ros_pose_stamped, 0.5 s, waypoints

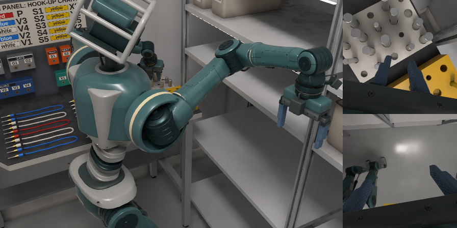R 317 -490 365, 0 0 -100, 0 -100 0, 110. L 484 462 92, 33 26 -91, 61 -79 0, 33. Base. Camera -423 -935 936, 49 68 -54, 81 -59 -1
right_pose: {position: {x: 0.3172, y: -0.4902, z: 0.3655}, orientation: {x: -1.000, y: 0.000, z: 0.000, w: 0.000}}
right_gripper: {position: 0.1100}
left_pose: {position: {x: 0.4838, y: 0.4623, z: 0.0922}, orientation: {x: -0.924, y: -0.316, z: -0.203, w: 0.070}}
left_gripper: {position: 0.0328}
base: {forward: 0.0000, left: 0.0000, turn_left: 0.000}

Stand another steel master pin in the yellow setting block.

right_pose: {position: {x: 0.3172, y: -0.4899, z: 0.3652}, orientation: {x: -1.000, y: 0.000, z: 0.000, w: 0.000}}
left_pose: {position: {x: 0.4954, y: 0.5205, z: 0.0817}, orientation: {x: -0.924, y: -0.316, z: -0.206, w: 0.070}}
base: {forward: 0.0000, left: -0.0001, turn_left: 0.000}
